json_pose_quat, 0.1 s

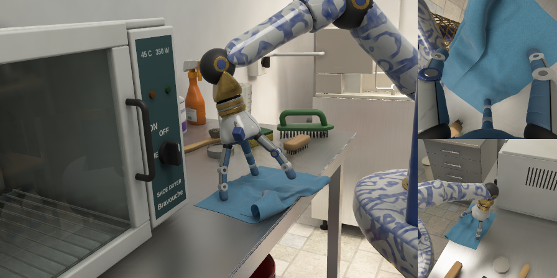R 69 455 27, -23 -22 -95, 68 67 -32, 142, tips 0 -82 147, 71 41 147, -72 42 147. Camera -704 714 374, 93 -20 -30, -23 -97 -7
{"arm": {"position": [0.069, 0.455, 0.027], "rotation": [0.062, -0.381, -0.911, 0.147], "gripper": 0.142, "thumb": [0.000, -0.082, 0.147], "index": [0.071, 0.041, 0.147], "middle": [-0.072, 0.042, 0.147]}}

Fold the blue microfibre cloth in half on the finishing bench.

{"arm": {"position": [0.065, 0.450, 0.026], "rotation": [0.064, -0.381, -0.910, 0.149], "middle": [-0.071, 0.041, 0.147]}}
